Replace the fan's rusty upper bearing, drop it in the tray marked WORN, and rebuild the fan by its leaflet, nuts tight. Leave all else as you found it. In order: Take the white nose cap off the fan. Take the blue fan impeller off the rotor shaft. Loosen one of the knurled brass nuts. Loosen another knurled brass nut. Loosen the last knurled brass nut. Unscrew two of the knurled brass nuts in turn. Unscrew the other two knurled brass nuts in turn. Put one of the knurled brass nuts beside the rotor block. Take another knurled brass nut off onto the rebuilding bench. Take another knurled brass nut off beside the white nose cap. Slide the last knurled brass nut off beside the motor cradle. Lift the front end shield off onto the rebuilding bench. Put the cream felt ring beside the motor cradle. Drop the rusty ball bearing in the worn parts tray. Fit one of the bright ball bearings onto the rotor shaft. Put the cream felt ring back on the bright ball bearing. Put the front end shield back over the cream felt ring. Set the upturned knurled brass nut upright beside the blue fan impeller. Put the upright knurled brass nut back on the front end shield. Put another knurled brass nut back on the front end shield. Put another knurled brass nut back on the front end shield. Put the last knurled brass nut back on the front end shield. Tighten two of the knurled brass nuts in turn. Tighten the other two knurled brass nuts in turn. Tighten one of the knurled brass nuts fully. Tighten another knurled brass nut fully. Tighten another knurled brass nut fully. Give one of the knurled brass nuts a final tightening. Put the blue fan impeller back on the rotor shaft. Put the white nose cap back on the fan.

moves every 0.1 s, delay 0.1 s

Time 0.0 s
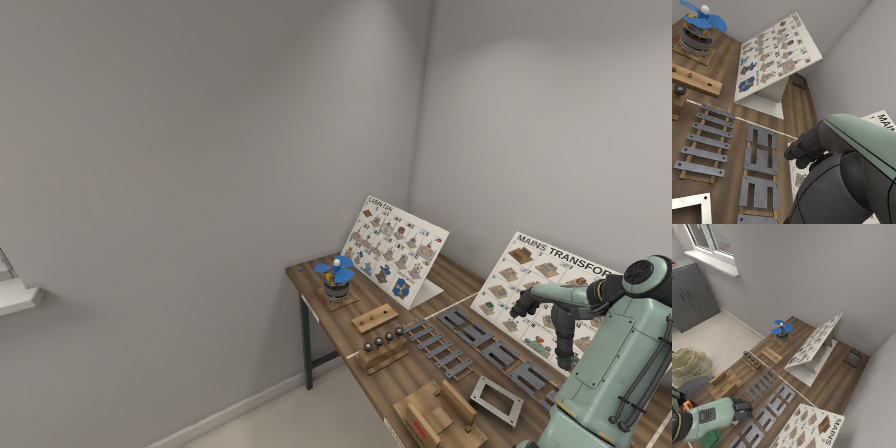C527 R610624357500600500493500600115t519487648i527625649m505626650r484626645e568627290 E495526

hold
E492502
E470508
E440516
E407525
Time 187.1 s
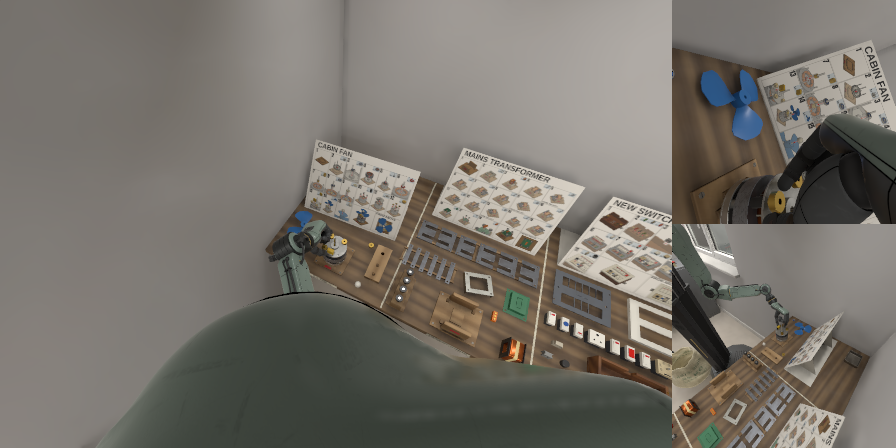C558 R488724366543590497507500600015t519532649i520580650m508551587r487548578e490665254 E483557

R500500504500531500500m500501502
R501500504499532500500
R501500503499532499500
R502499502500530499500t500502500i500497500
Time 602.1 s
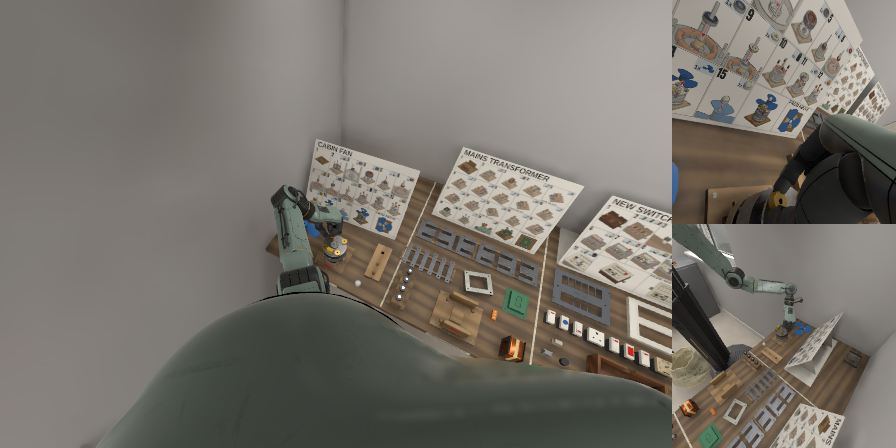C558 R495725380514596476593496537005t516539648i523572650m509555575r486552567e480648298 E483557

R500500501500504500500
R501500500500509500500
R501500500500510501500
hold
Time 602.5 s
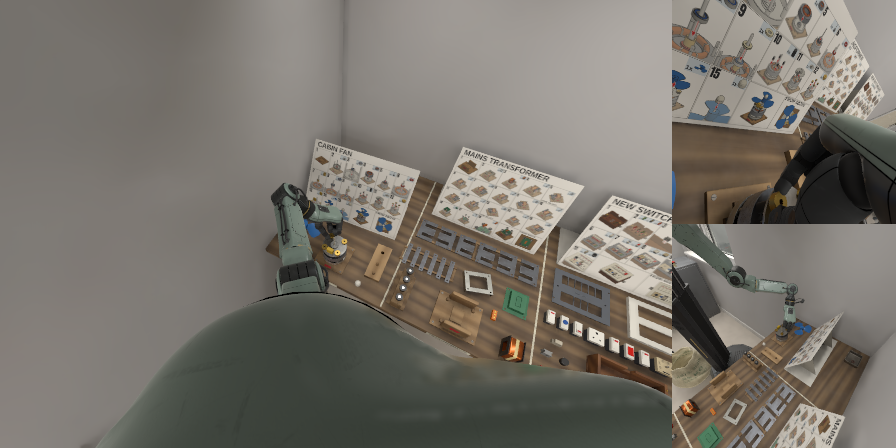C558 R495725380512596475596496529005t515539648i522571650m509554575r486552567e480646300 E483557

R500500500t516543479i507463481
hold
hold
R500500500499506500500
R500500500499511500500
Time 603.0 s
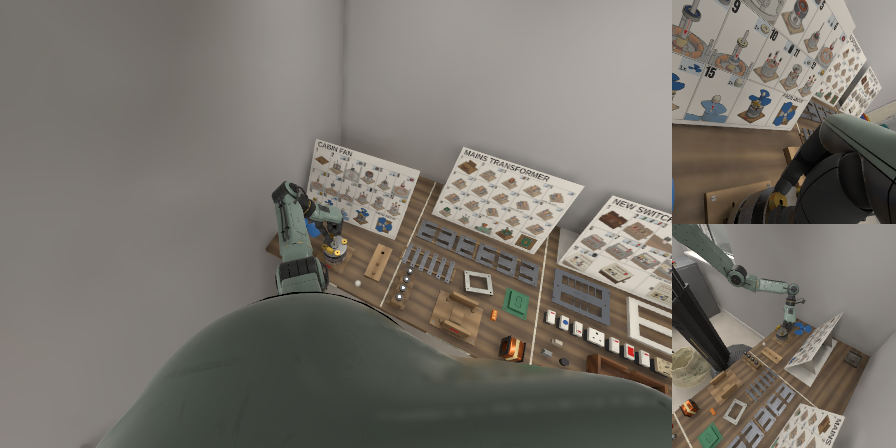C558 R495725380511596475596496527005t515539648i522572650m509554575r486552567e479645302 E483557

R500500500500509500500
hold
R500500499t518544479i507464482
hold
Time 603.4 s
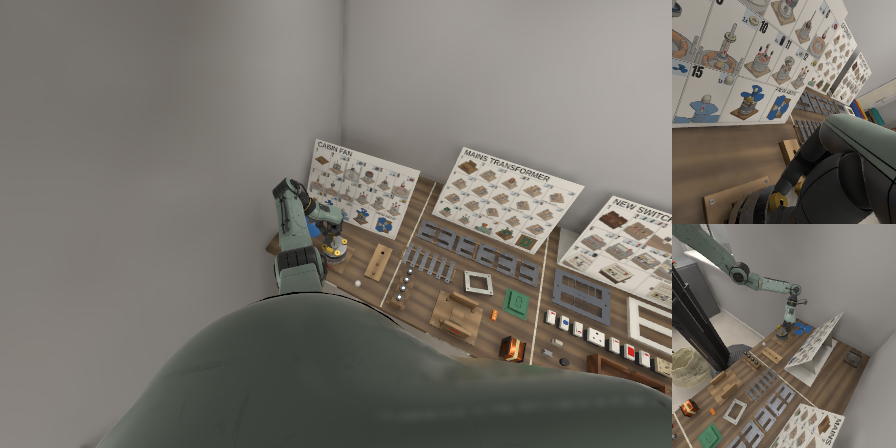C558 R495725379508596474599496517005t514539648i522571649m509554575r486552567e479641306 E483557

R500500500499500500500
R499501499499493500500
R499501498500487501500t515534487i505472488
R500500498500491501500t505512497i501490497
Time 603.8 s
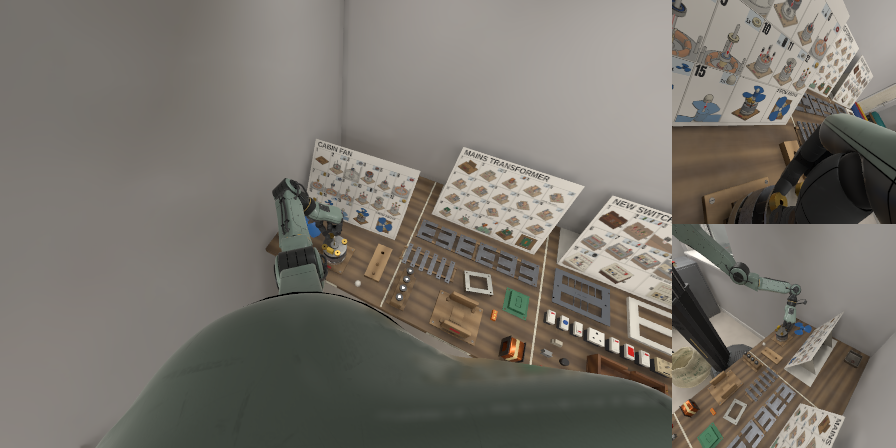C558 R495725379510596474598496521005t515539648i522571649m509554575r486552567e479643304 E483557

R500500498500497500500t499500500i501500500
Rt497500500i501500500
Rt498500500i501500500
Rt499499499i500500499
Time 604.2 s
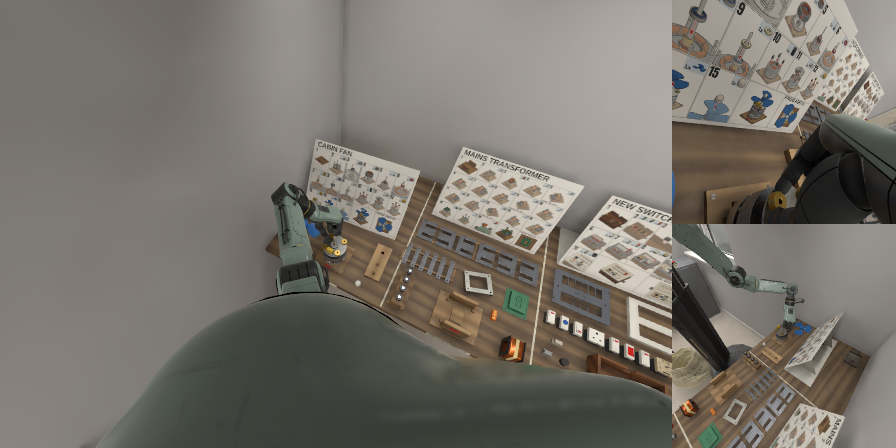C558 R495725379512596475595496530008t515537649i522574650m509554575r486552567e480646300 E483557

Rt500498499i500502499
Rt501493499i499506499m500499504r500498503
Rt503495500i498507500m500499507r500499506
Rt503497501m499501508r501499506
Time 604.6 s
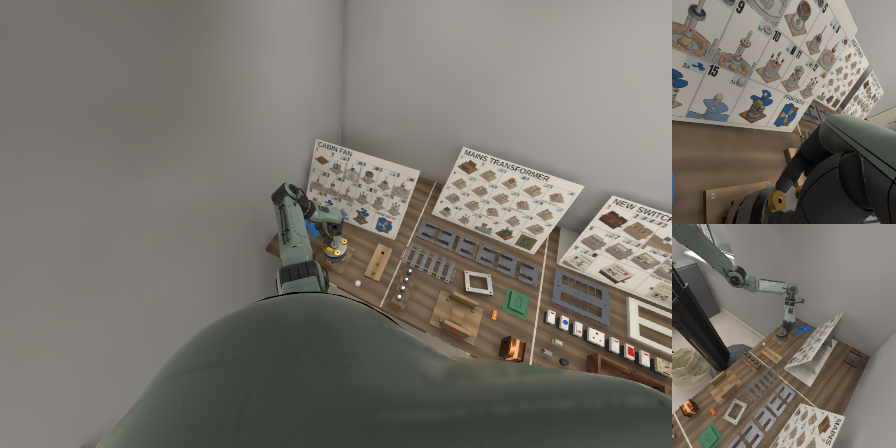C558 R495725379512596475595496530011t515535648i522576649m509554576r486552568e480646300 E483557

Rt503501501i499501501m499500507r501499507
Rt503501501i500498501m500499507r500499506
R499498501t504503500i500499500m500499506r500498506
R497492503500497501500t503501500i500499500
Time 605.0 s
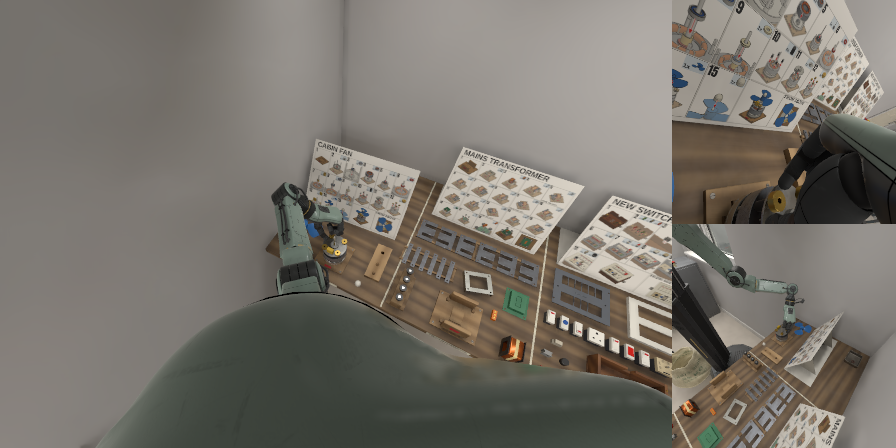C558 R495725379511596475595496530016t517532649i520581650m508553586r487550576e480646300 E483557

R493487506501491502500t501499500
R485492512503481504500t500497500i500501500
R478501517504473505500
R475506519504470506500t500497500i500502500
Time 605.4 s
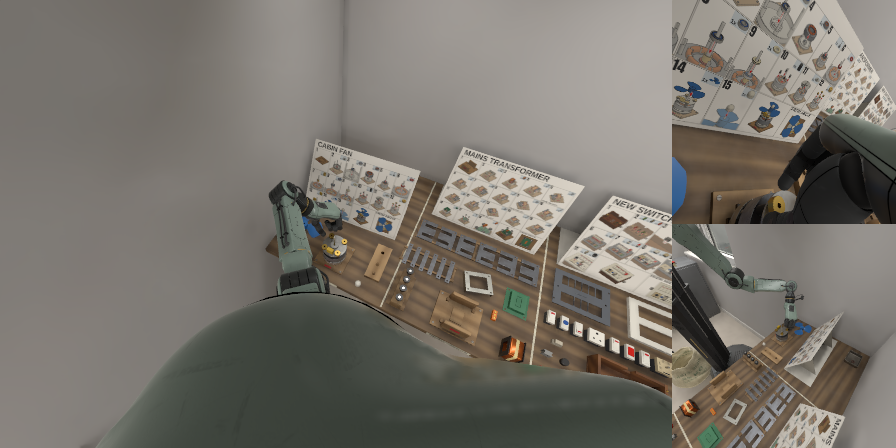C558 R491721382512597478590499544016t520532649i520581650m508552589r486549580e480649295 E483557

R475506521504469507500t500499500
R475506522504468507500t500497500i499503500
R476506521504468507500t500499500i499501500
R476506521505468508500t500496500i499504500
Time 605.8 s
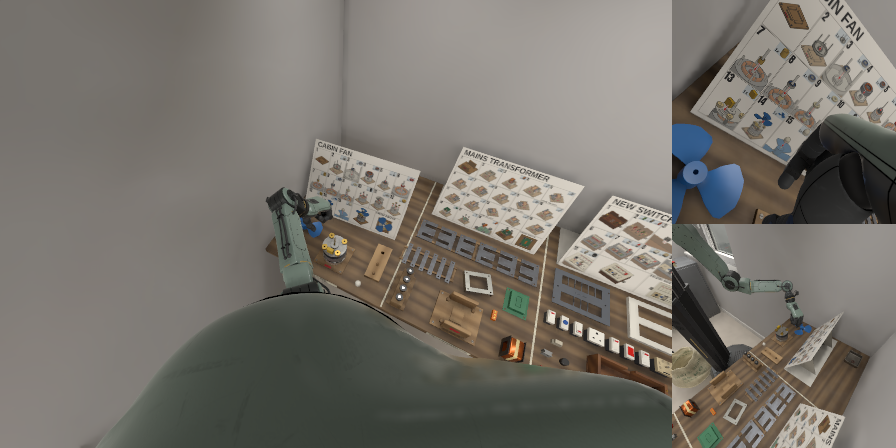C558 R480724392511599488560503580019t520530649i520583650m508553589r486549580e481653289 E483557

R476507520505469508500t500499500i500501500
R480508518504471507500t500496500i500504500
R483510516504473507500
R488517512503482505500
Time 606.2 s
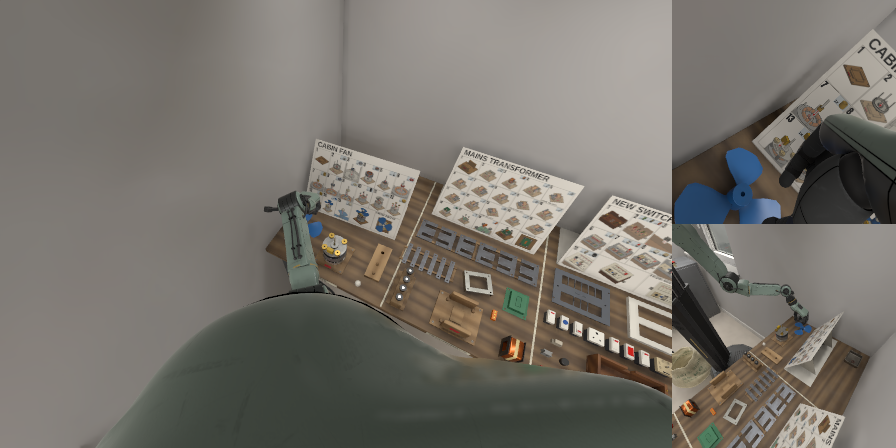C558 R470727401505600497517503598023t519527649i520585650m508553589r486549580e484653289 E483557

R493524507502493503500
R496521504
R498515501501500501500
R499507500
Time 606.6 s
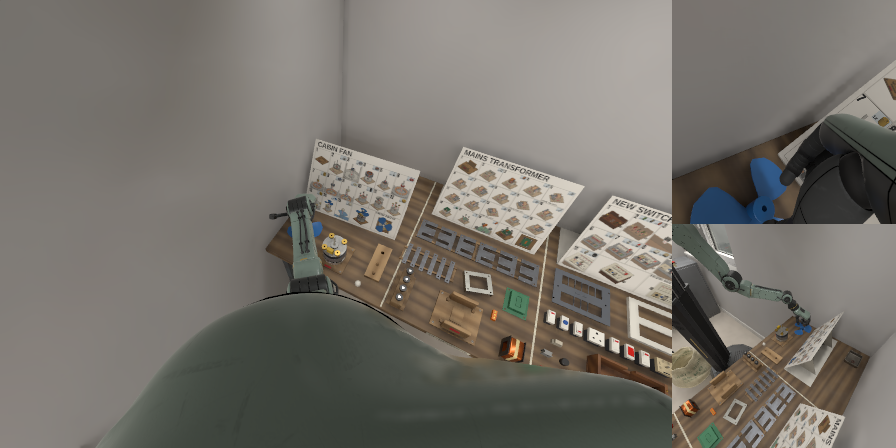C558 R466736404500600499500501600026t519525649i520587650m508553589r486549580e485651294 E483557

hold
hold
hold
R501508500
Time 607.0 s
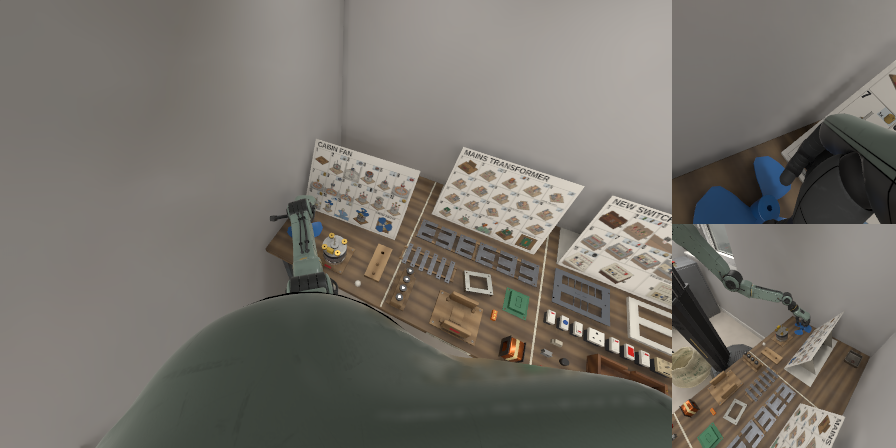C558 R466737405500600500500500600026t519525649i520588650m508553589r486549580e484650295 E483557

R501514500
R500515500
R500511500
R500506500
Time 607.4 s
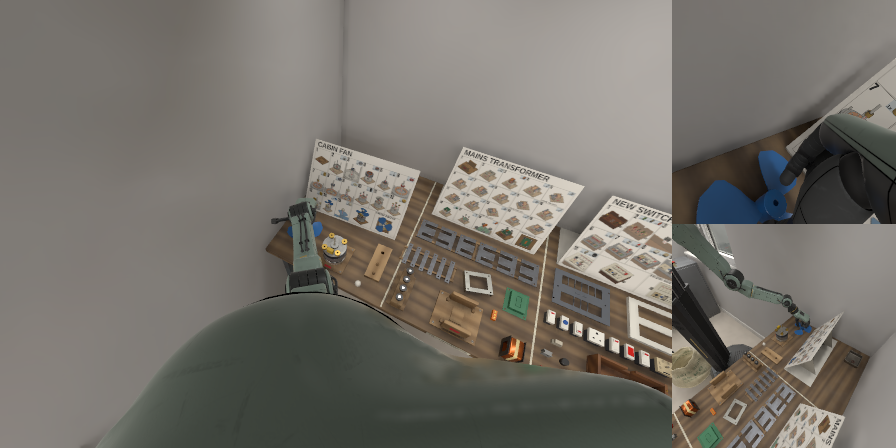C558 R466742404500600500501500600026t519525649i520588650m508553589r486549580e484649297 E483557

hold
hold
Rt500504500i499498500
Rt500507500i500494500
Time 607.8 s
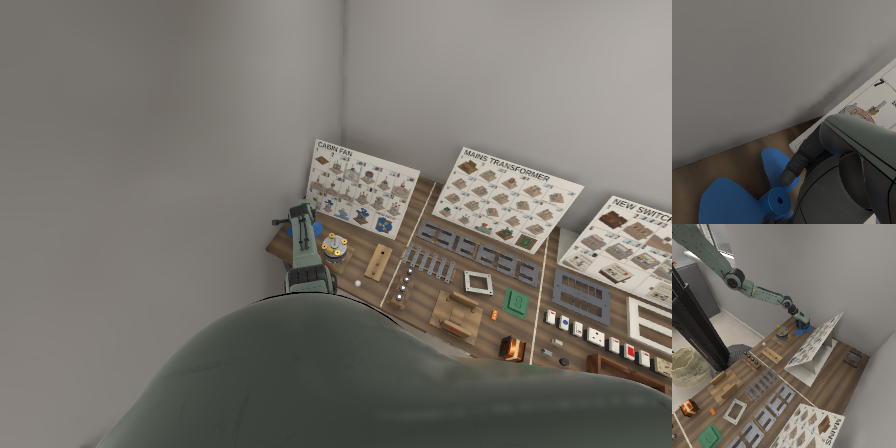C558 R466744405500600500501500600026t519525649i520588650m508553589r486549580e484648299 E483557

Rt500510500i500491500
Rt500511500i501489500
Rt500505500i501494500
Rt500501500i501494500
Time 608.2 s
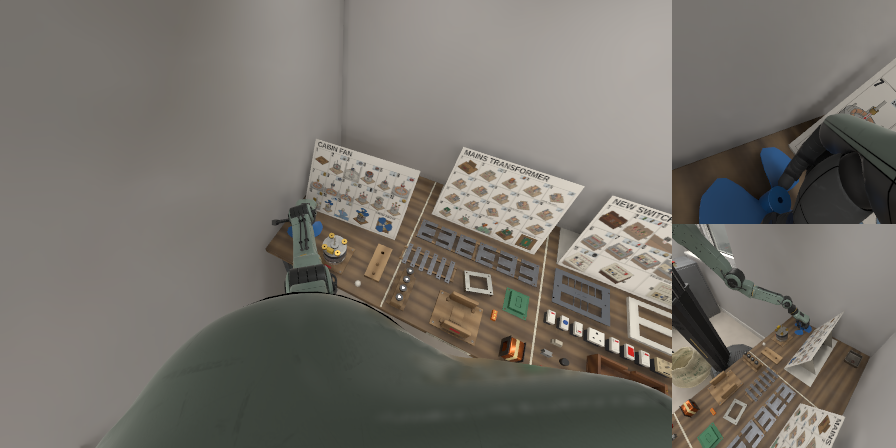C558 R466744404500600500501500600013t519534649i520580650m508552589r486549580e484648298 E483557

Rt501508497i502490497m500500499r500500499
Rt502518494i503481494m500500496r500500496
Rt503526491i504476491
Rm500500496r500500496
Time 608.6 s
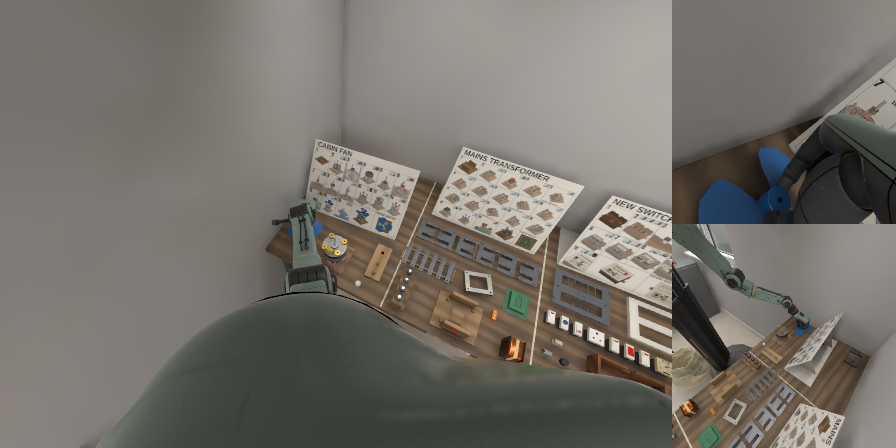C558 R466744404500600500501500600011t519535649i521576650m508553588r486549579e484648298 E483557

Rt502519495i502482495m500500496r500500497
Rt501511498i501489497m500500496r500500497
Rm500500496r500500497
R500498500t502511497m500500496r500501497
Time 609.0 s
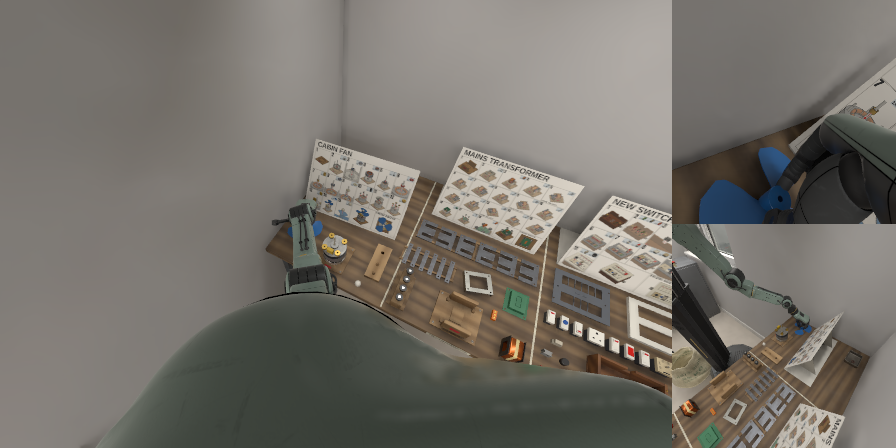C558 R466744405500600500501500600010t519536648i521577650m508553583r486549574e484648298 E483557

R500488500t502512497r500501497
R500477499m500500497r500501497
R502469497t502513496i502488496m500501497r500501497
R505465495t502516496i502485496
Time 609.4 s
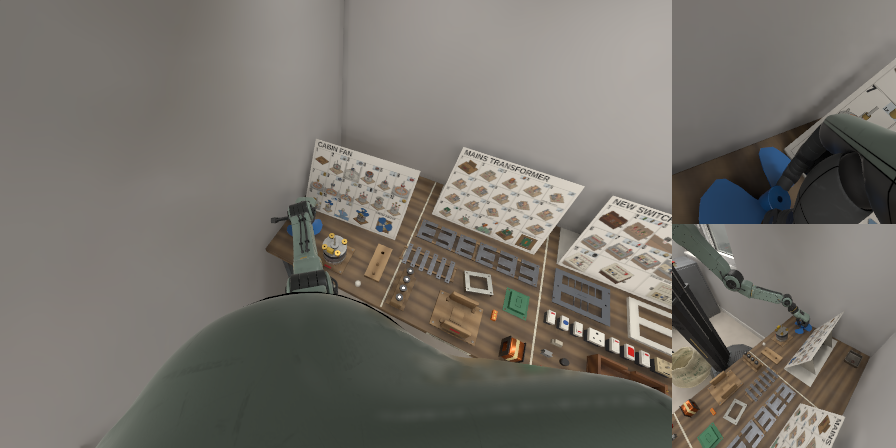C558 R466739404500600500501500600011t520535649i521577650m508553579r486550570e485650294 E483557

R506464494t502519494i503481494m500501498r500501498
R510465490499501500500t502521493i503479493r500501499
R514464485499502500500t503524492i504476491
R518464481499502500500i504475491
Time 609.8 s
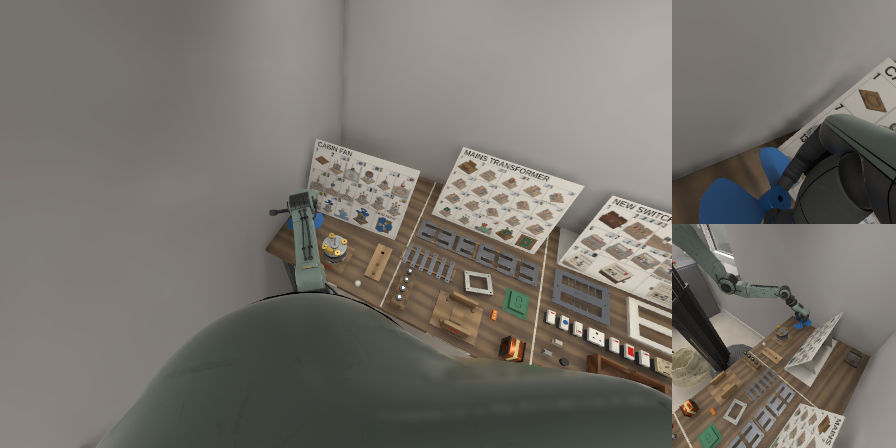C558 R469723401500600500501500600010t520536648i521577650m508554576r486551567e487655286 E483557

R523463476499502500500
R527464472499503500500
R530463469499503500500
R532462467499503500500
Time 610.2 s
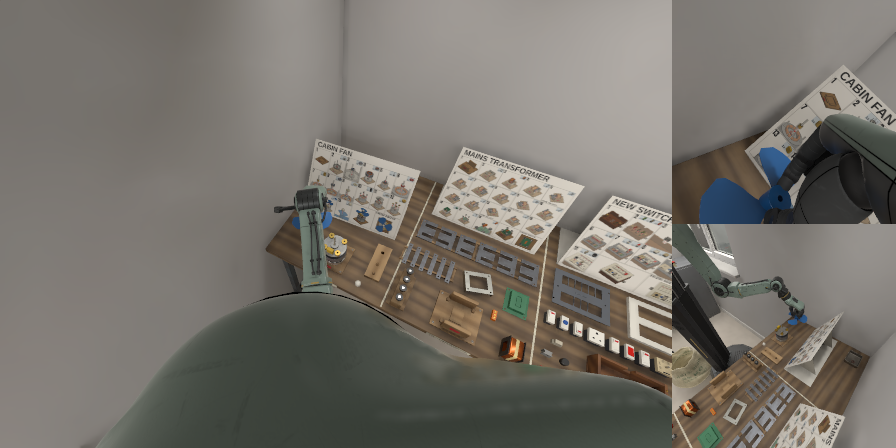C558 R478707391500600501505499600010t520536648i521577650m508554576r486551567e491660275 E483557

R533465466499504499500
R532471466499504499500
R526489473499503500500
R519510481
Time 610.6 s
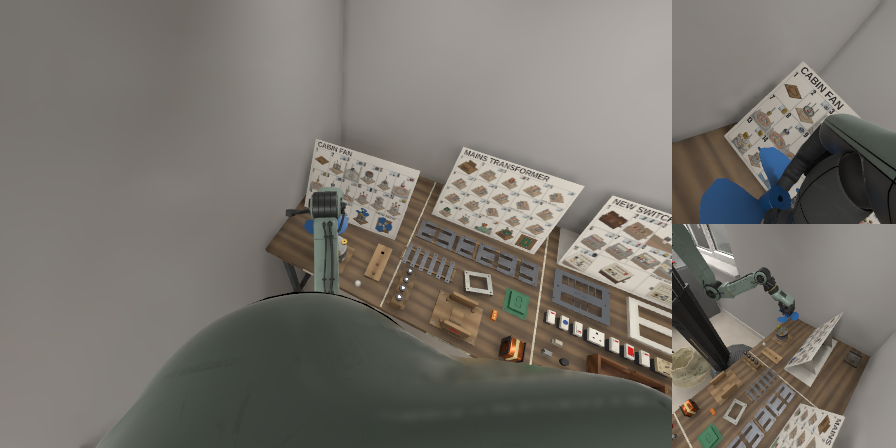C558 R492692376500600501511499599010t520536648i521577650m508554576r486551567e494663263 E483557

R511524490t502522493i504477492
R505529496t501515496i502485496
R501523499t501512497i502487497
R500515499t501514496i502485496
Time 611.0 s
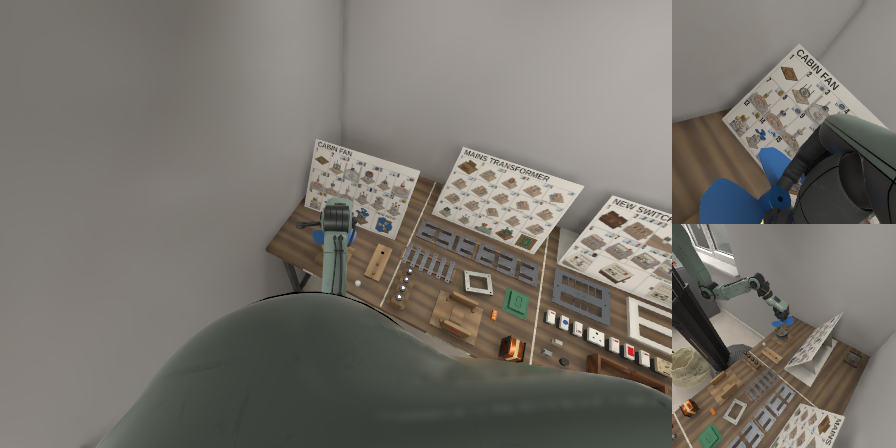C558 R498699370499600500512500599010t520536648i521577650m508554576r486551567e495665257 E483557

R500506499i502485496
Rt501511497i502488496
hold
R500500501
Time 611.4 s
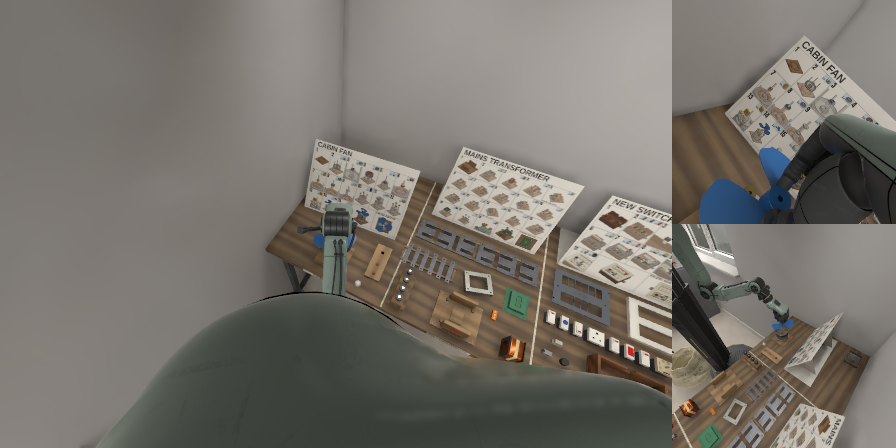C558 R498703370500600500512500599011t520536648i520577650m508554576r486551567e495665255 E483557

Ri502488497
R500503499501501500500
R500507498502501500500
R500510498502500501500
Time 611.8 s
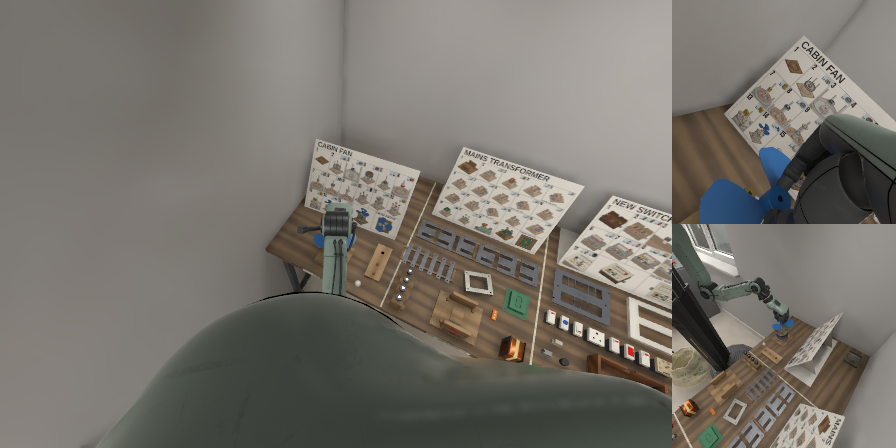C558 R498704370500600501512499599011t520536648i521577650m508554576r486551567e495665255 E483557

R500510499
hold
R500502500
hold
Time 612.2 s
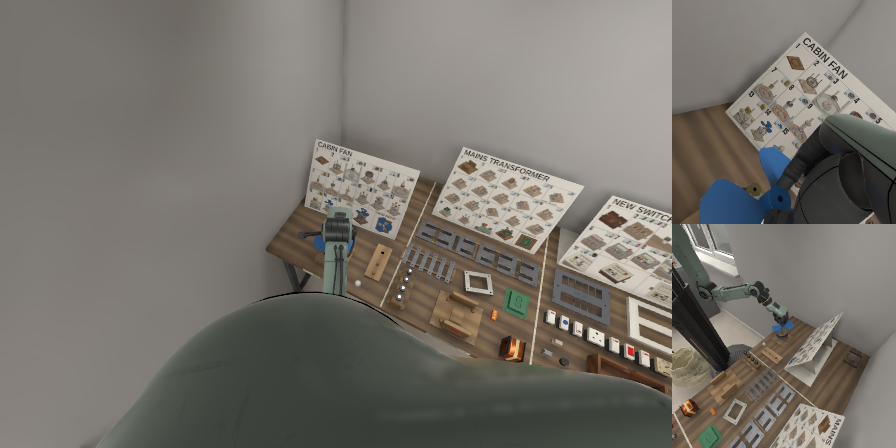C558 R498708370499600502512498599011t520536648i521577650m508554576r486551567e495665253 E483557

hold
hold
hold
R500507500
R500514500
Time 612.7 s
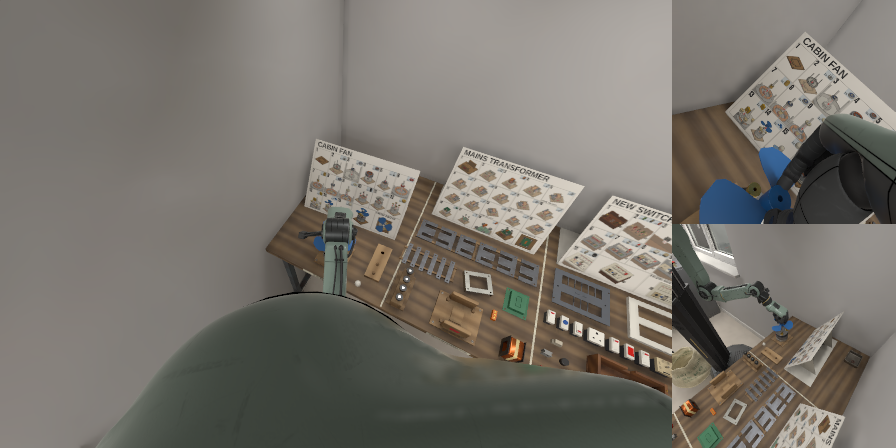C558 R498708370499600502512498599011t520536648i521577650m508554576r486551567e495665253 E483557

R500516500
R500513500
R500510500
R500506500
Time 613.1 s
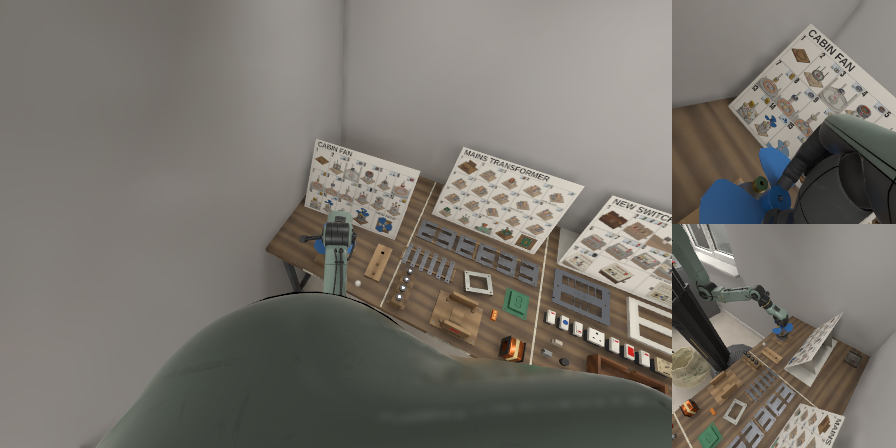C558 R498714370499600502512498599011t520536648i521577650m508554576r486551567e495665252 E483557

R500504500t502513497i501487497
Rt502515496i502485496
Rt503518495i503483495
Rt503521494i503480494
Rt504525492i504477492
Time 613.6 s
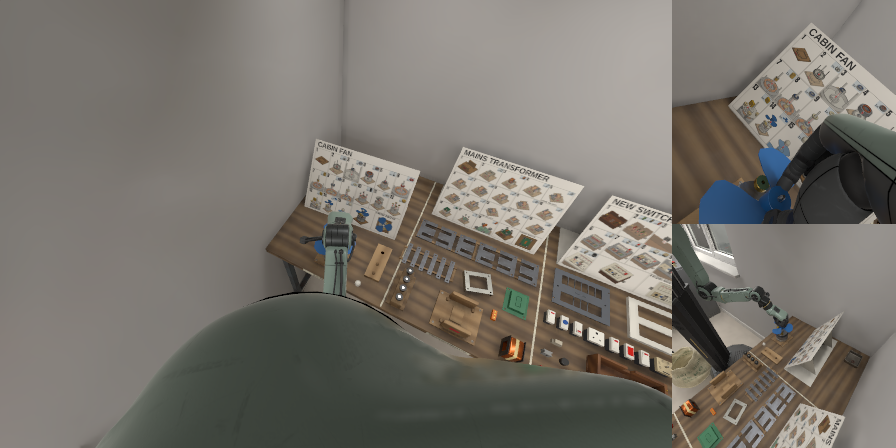C558 R498715370499600503512497599011t520535648i521576650m508554576r486551567e495665252 E483557

R500503499t503526491i504476491
R500501499
R500499500t503525492
R500498500
Rt503518495i503482494
Rt502511497i501490497
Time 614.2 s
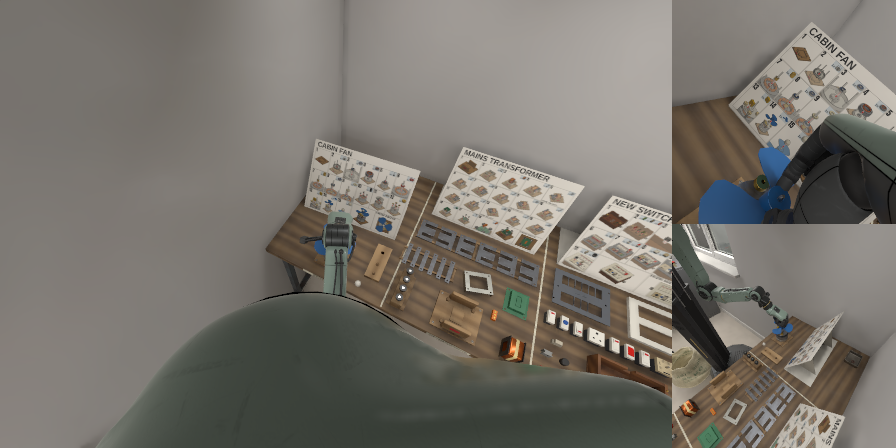C558 R498715369499600502512498599011t520536648i521576650m508554576r486551567e495665252 E483557

R499498500t502514496i502487496
Rt502517495i502484495
R500498500t502519495i503481494
Rt502522494i503479493
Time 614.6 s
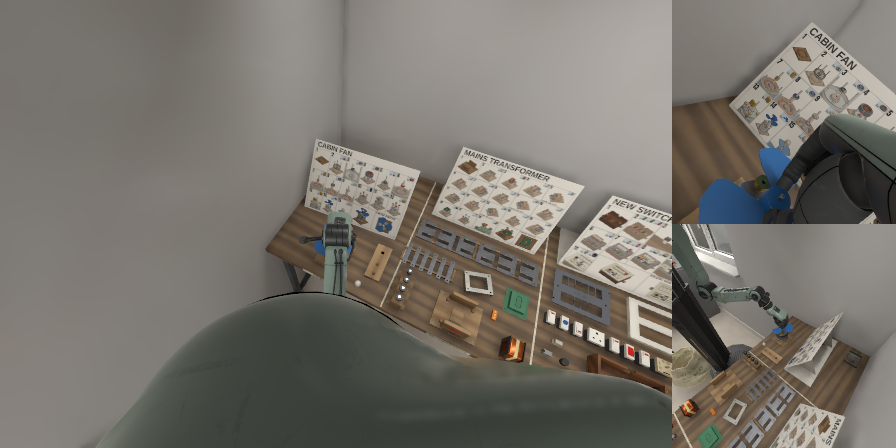C558 R498715369499600502512498599011t520535648i521577650m508554576r486551567e495665252 E483557

Rt502525492i504475491
R500500500
Rt501514496i502486496
R500500500t500501500i500499500
Rt500499500i500501500
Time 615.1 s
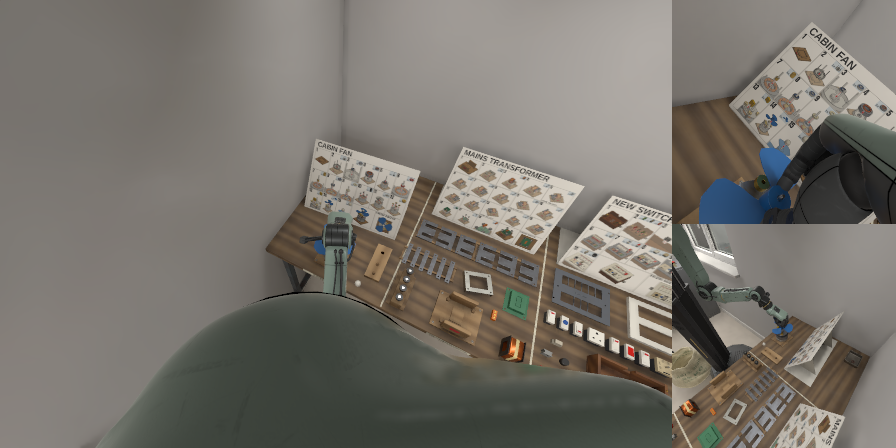C558 R498715370499600502512498599011t520536649i521577650m508554576r486551567e495665252 E483557

hold
Rt501500500i500501500
Rt501499500
Rt500496500i499504500
Rt500491499i499508499m500499506r500498505
Rt499490499i499508499m500499505r500497508
Rt500494500m500499510r500497508
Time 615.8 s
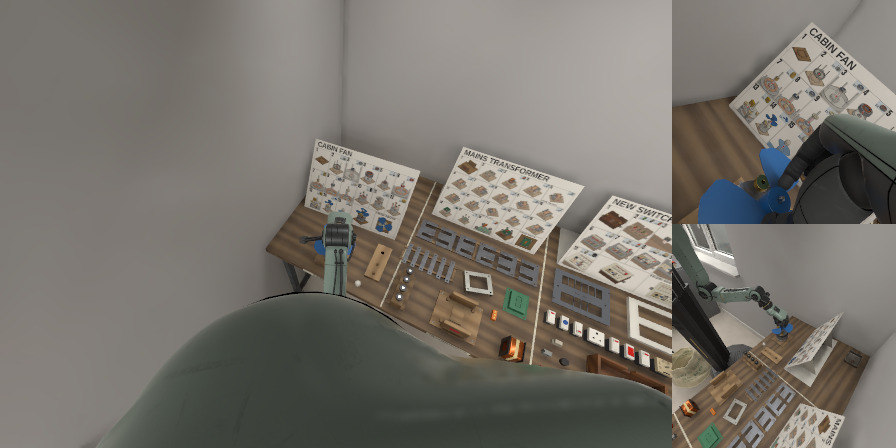C558 R498715370499600502512498599019t520530649i520582650m508554577r486551568e495665252 E483557

Ri500502500m500499508r500499507
Rm500500507r500500505
Rt500501500m500500503
R500499500m500500502
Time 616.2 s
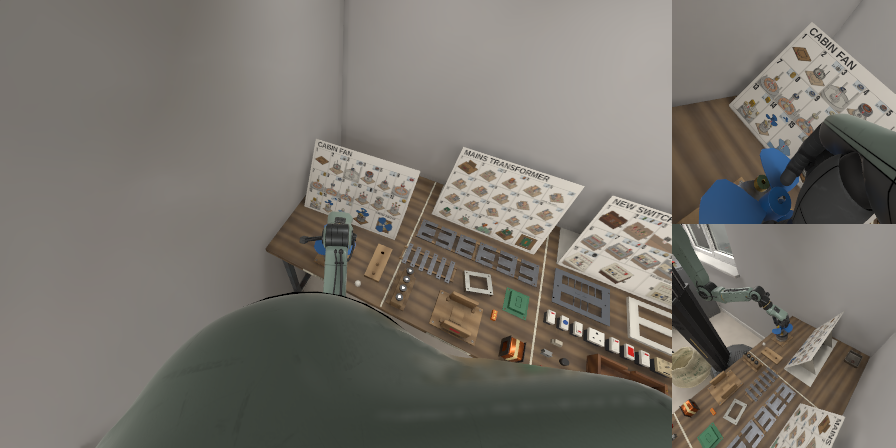C558 R498715370499600502512498599027t520524649i520588650m508552587r486548578e495665252 E483557

R501494499500499500500
R502484498500498499500
R507481491500494499500t500502500i500498500
R515487480499485500500t500506499i501495499
